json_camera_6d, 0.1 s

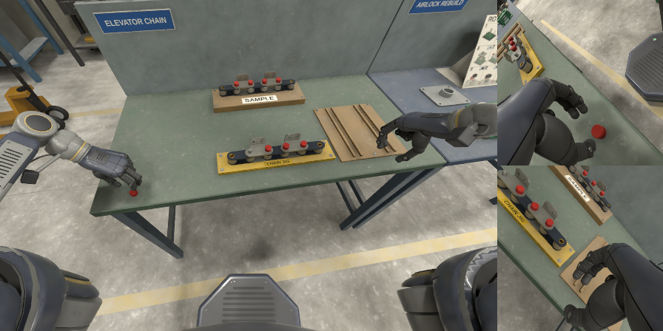R 369 -39 509, 0 58 81, -43 -73 52, 37, tips 15 21 124, 23 72 125, 6 73 125, -10 40 66, -22 39 59. L -376 59 604, 0 58 81, -100 -6 4, 37, tips 15 -21 124, 24 -73 125, 7 -73 125, -10 -40 66, -22 -39 59. Base. Head 0 54. Camera 1434, 0 -58 -81
{"right": {"position": [0.369, -0.039, 0.509], "rotation": [-0.902, 0.353, -0.251, -0.433, -0.733, 0.525], "gripper": 0.037, "thumb": [0.015, 0.021, 0.124], "index": [0.023, 0.072, 0.125], "middle": [0.006, 0.073, 0.125], "ring": [-0.010, 0.040, 0.066], "little": [-0.022, 0.039, 0.059]}, "left": {"position": [-0.376, 0.059, 0.604], "rotation": [-0.074, 0.810, -0.582, -0.997, -0.059, 0.044], "gripper": 0.037, "thumb": [0.015, -0.021, 0.124], "index": [0.024, -0.073, 0.125], "middle": [0.007, -0.073, 0.125], "ring": [-0.010, -0.040, 0.066], "little": [-0.022, -0.039, 0.059]}, "base": [0.000, 0.000, 0.000], "head": [0.000, 0.948]}

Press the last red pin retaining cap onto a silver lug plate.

{"right": {"position": [0.369, -0.039, 0.509], "rotation": [-0.902, 0.352, -0.252, -0.433, -0.733, 0.525], "gripper": 0.036, "thumb": [0.015, 0.021, 0.124], "index": [0.024, 0.073, 0.125], "middle": [0.006, 0.073, 0.125], "ring": [-0.010, 0.040, 0.066], "little": [-0.021, 0.040, 0.059]}, "left": {"position": [-0.375, 0.070, 0.619], "rotation": [-0.074, 0.810, -0.581, -0.997, -0.059, 0.044], "gripper": 0.037, "thumb": [0.015, -0.021, 0.124], "index": [0.024, -0.073, 0.125], "middle": [0.007, -0.073, 0.125], "ring": [-0.010, -0.040, 0.065], "little": [-0.022, -0.040, 0.059]}, "base": [0.000, 0.000, 0.000], "head": [0.000, 0.948]}
